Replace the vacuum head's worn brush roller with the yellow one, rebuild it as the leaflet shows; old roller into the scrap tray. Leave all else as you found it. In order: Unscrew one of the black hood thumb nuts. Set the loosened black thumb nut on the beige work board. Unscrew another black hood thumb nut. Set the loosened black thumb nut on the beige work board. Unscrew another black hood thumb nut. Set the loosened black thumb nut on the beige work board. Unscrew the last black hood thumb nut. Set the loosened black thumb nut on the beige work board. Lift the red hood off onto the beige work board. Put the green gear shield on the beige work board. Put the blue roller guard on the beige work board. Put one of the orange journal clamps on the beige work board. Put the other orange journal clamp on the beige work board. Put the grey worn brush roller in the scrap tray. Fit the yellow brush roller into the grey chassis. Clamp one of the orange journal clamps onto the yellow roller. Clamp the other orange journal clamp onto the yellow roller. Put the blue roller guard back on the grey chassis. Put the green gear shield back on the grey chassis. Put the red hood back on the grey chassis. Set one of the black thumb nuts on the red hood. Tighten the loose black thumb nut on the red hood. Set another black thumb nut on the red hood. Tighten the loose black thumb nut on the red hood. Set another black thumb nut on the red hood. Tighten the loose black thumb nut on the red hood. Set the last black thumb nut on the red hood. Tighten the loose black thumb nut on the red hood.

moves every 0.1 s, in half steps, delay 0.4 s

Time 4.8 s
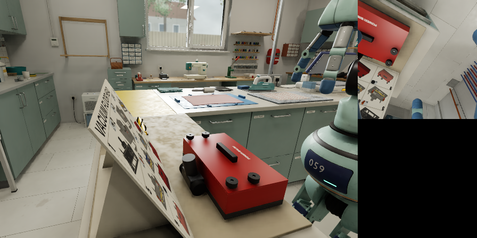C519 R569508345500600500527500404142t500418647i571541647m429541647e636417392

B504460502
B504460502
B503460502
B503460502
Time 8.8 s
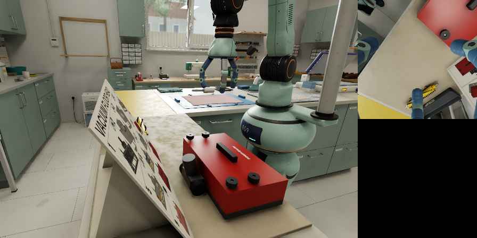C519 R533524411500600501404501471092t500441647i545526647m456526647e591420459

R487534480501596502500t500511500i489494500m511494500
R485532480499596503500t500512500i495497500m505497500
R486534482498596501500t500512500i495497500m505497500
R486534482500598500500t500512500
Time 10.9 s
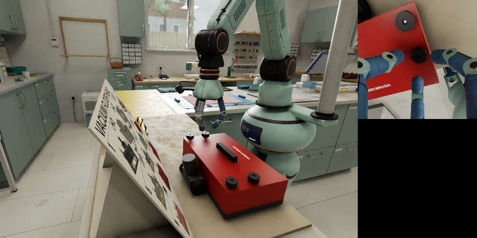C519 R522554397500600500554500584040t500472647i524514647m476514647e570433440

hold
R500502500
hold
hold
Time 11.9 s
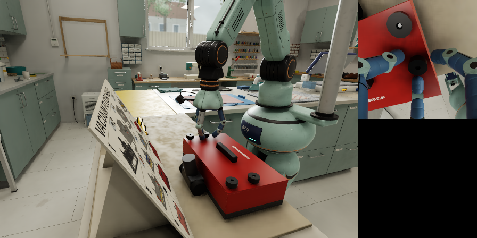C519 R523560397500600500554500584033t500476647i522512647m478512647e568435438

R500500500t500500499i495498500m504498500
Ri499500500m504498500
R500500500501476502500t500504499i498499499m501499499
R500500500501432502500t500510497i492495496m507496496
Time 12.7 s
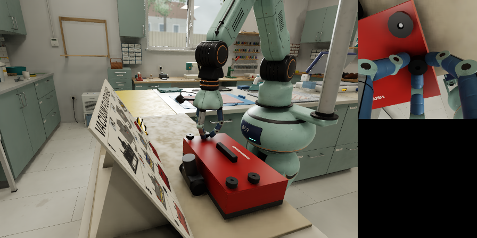C519 R522560397499600500533500594021t500483647i516510647m483508647e568435438

R498498501500388500500t500514493i485489491m517494491
R498498501500390500500
R498498501500390500500
R498498501500390500500
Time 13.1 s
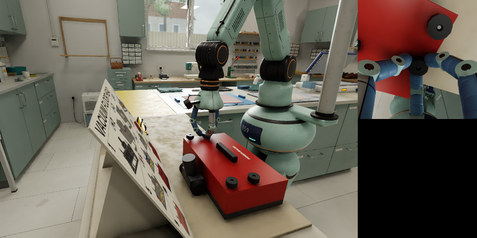C519 R523560397500600500453500588019t500484647i516510646m484507646e568435438

R497498499500390500500
R497498499500390500500
R497498499500390500500i485488491m518495491
R499498498500390500500
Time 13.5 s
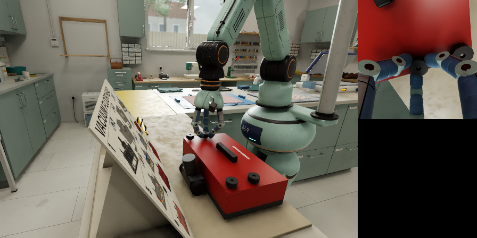C519 R523560397500600500406500535019t500484647i516510646m484507646e568435438

R498498496500392500500
R498498496500388500500
R500498496500388500500
R501498497500390500500
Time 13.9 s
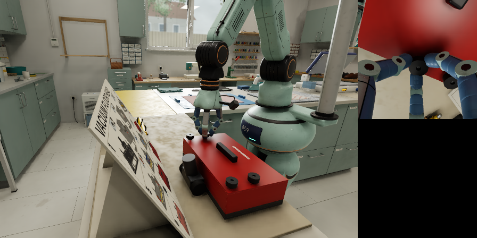C519 R523560398500600500416500446019t500484647i516510646m484508646e568435438

R501498497500392500500
R503498497498390501500
R503498497498388501500i485488491m518496491
R503498497500390500500
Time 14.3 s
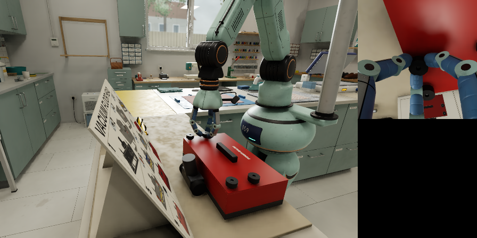C519 R522560398500600500473500404019t500484647i516510646m484508646e568435438

R503498497501388502500
R504498498500388500500
R504498498500388500500
R502498499500392500500
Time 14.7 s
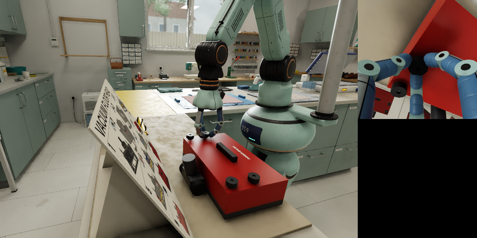C519 R522560397500600500552500415019t500483647i516509646m484508646e568435438

R503498501500390500500
R503498501500388500500
R503498501500414500500
R503498501500458500500
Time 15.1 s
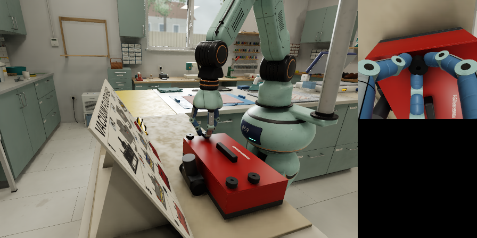C519 R522560397500600500600500490019t500483647i516509646m485508646e568435438

hold
hold
R501498502500502500500t500510495i488491493m513496494
R501498502500504500500t500504498i496497498m505499498
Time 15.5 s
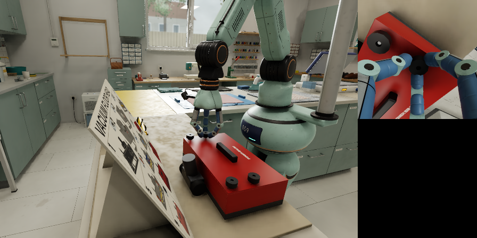C519 R522560397500600500587500549019t500483647i516509646m485508646e568435438

Rt500499500i501500500m499501500
R501498502500512500500t500497500i503501500m497502500
R501498502500550500500t500495500i504502500m496503500
R501500502500588500500t500492499i506504500m493505500
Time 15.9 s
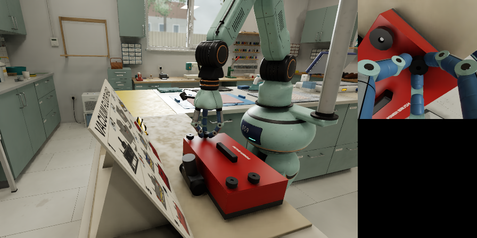C519 R522560397500600500587500549019t500483647i517509646m485508646e568435438

R502500499500604500500i504503500m495503500
R500500500500610500500t500497500i502502500
R500500500500608500500
R500500500500612500500
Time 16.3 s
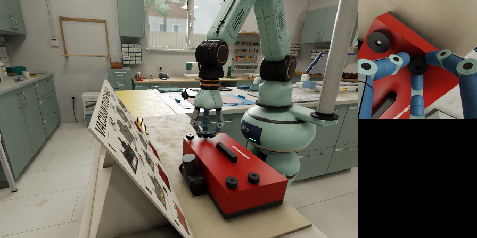C519 R523560397500600500597500525028t500478647i520510647m481510646e568435438

R500500500500608500500
R500502500500610500500
R500500500500612500500
R499500498500610500500
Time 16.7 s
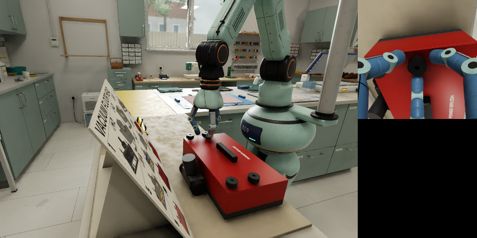C519 R523560397500600500585500447037t500474647i523513647m477513646e568435438

R499500498498610501500
R500500500498610501500
R501500502499610498500
R501500502499608498500
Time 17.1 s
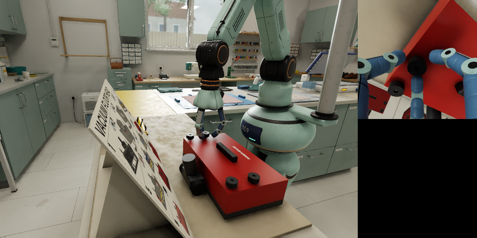C519 R523560397500600500509500400037t500474647i523513647m477513646e568435438

R498500501500608500500
R500500500500608500500
R500500500500608500500
R500500500500608500500
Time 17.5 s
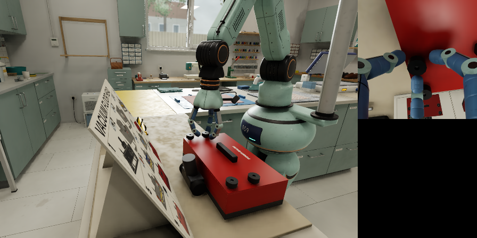C519 R523560397500600500433500426037t500474647i523513647m477513646e568435438

R500500500500608500500
R502500499500610500500
R502500499500610500500
R500500500500610500500
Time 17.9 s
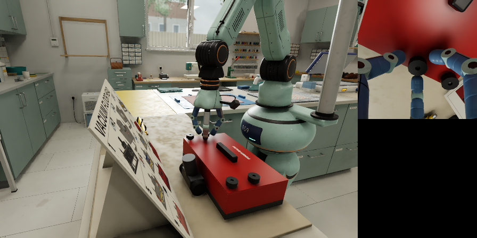C519 R523560397500600500400500498037t500474647i523513647m477513646e568435438

R500500500500610500500
R500500500500610500500
R500500500501610502500
R500500500501610502500
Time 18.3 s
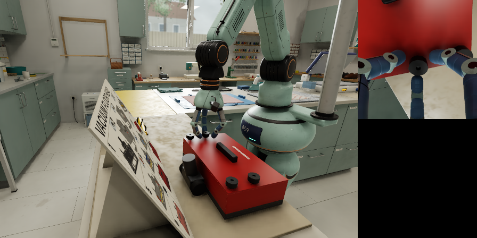C519 R523560397500600500430500571037t500474647i523513647m477513646e568435438

R500500500498610501500
R500500500498604501500
R500500500500564500500
hold
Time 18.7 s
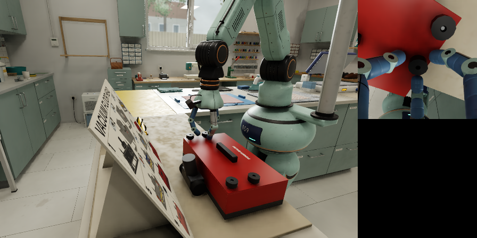C519 R523560397500600500504500600037t500474647i523513647m477513646e568435438

R500500500500504500500
hold
hold
Rt500505500i495498500m503498501
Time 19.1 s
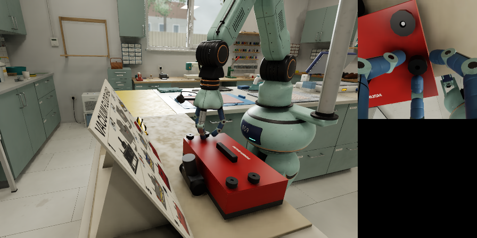C519 R523560397500600500551500586037t500474647i523513647m477513646e568435438

R500500500500498500500
Rt500505500i495497500m504498500
R500500500500498500500t500505500i495497500m505497500
R500500500500496500500t500505500i495497500m505497500
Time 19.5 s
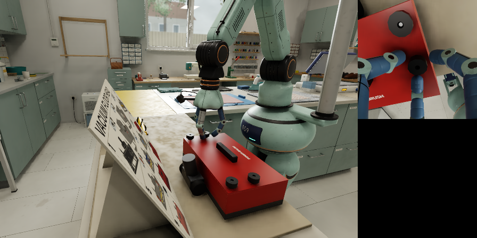C519 R523560397500600500551501586033t500476647i521512647m478512647e568435438

R500500500500488500500t500501500i499499500m505498500
R502500499502452499500m505497499
R502500499502414499500t500505498i495496497m504498498
R500500500500394500500t500511496i488493494m509495495
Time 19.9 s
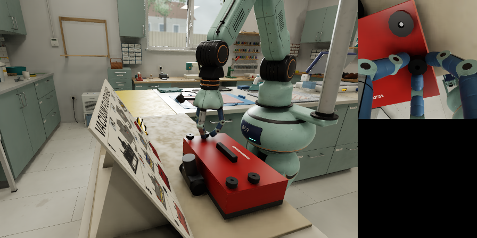C519 R523560397500600500550501587023t500481647i517510647m483510647e568435438

R500500500500390500500t500514494i482489491m515494492
R500500500500392500500t500514494i482487490m517493491
R500500500500390500500m517494491
R499500498500390500500t500512494
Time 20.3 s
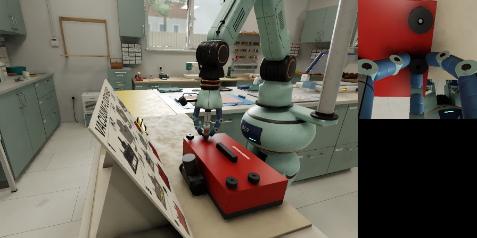C519 R523560397500600500488500599020t500483647i516511647m485507646e568435438

R497500499500390500500i484486490
R497500499500392500500m518495491
R499500498500390500500
R499500498500388500500
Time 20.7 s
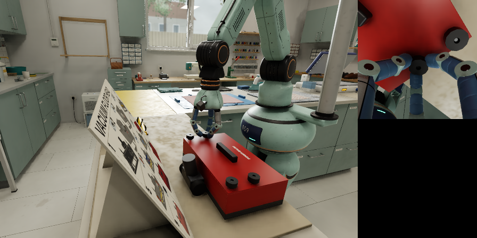C519 R523560397499600500425499566019t500484646i515511647m485507646e568435438

R498498496500392500500
R498498496500390500500
R500500496500390500500
R501500497500388500500i484485490m519496491
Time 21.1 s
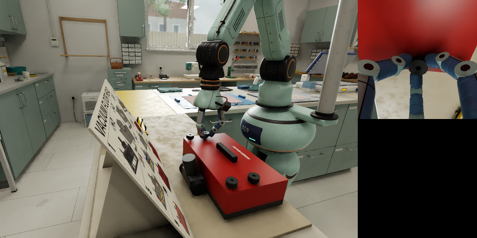C519 R523560398499600500402499481019t500484646i515511647m485507646e568435438

R503500497502388499500
R503500497502392499500
R503500497500390500500
R504500498500390500500
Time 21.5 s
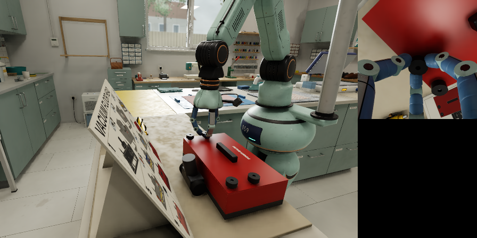C519 R522560398500600500439499421019t500483646i515510647m485507646e568435438

R504500500500392500500i485486490m519497491
R504500500500390500500
R504500500502390499500
R504500500502390499500
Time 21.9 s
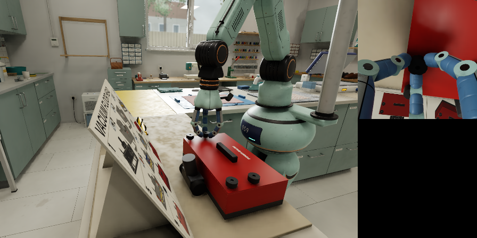C519 R522560397500600500526500403019t500483647i515509647m485507646e568435438

R504500500500390500500
R503500503500390500500
R503500503500388500500
R503500503500388500500
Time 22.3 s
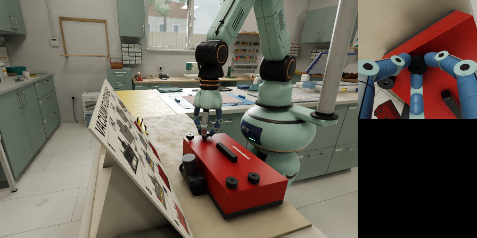C519 R522560397500600500588500453019t500483647i516509647m486507646e568435438

R502500504500398500500
R501500502500436500500i483488490m517497492
R501500502500476500500
hold
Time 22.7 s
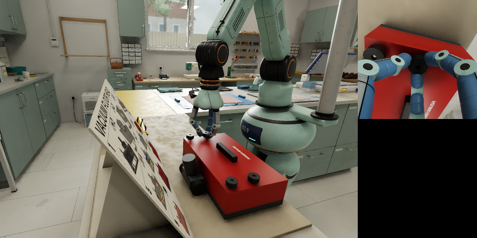C519 R523560397500600500597500523019t500483647i517508647m486508646e568435438

hold
Rt500507497i491494495m509498496
R501500502500502500500t500499500i499500500m501500500
R501500502502504499500t500498500i502501500m498501500
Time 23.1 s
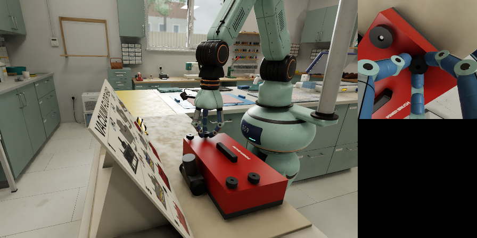C519 R523560397500600500587500550019t500483647i517509647m486508646e568435438

R499500503502512499500t500496500i503502500m497502500
R499502503500550500500t500493500i506504500m493505500
R498500501498588501500t500493500i505503500m492505500
R500500500500606500500t500496500i502502500m494503500
R501500502500608500500i500501499m498501500
R500500500500610500500
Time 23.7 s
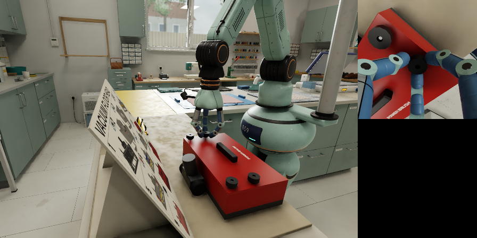C519 R523560397500600500591500542026t500479647i519510647m483509646e568435438

R499498498500608500500t500501500
R499500498500612500500
R500500500500608500500
R500500500500608500500
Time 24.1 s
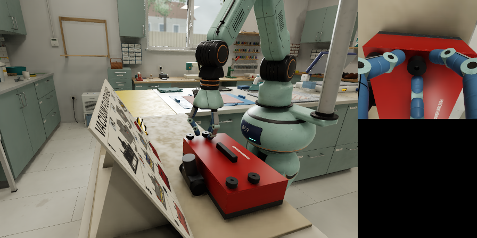C519 R523560397500600500590500457037t500473647i522513647m477513646e568435438

R500500500500612500500
R500500500500612500500
R500500500500610500500
R500500500498608501500
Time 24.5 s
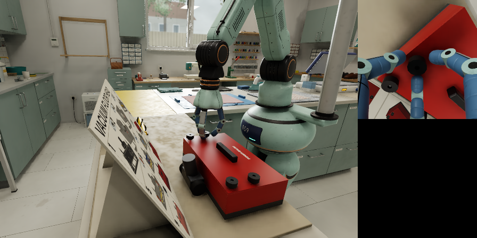C519 R523560397500600500540500408036t500474647i522513646m477513646e568435438

R500500500498608501500
R500500500499610498500
R500500500499610498500
R500500500500610500500
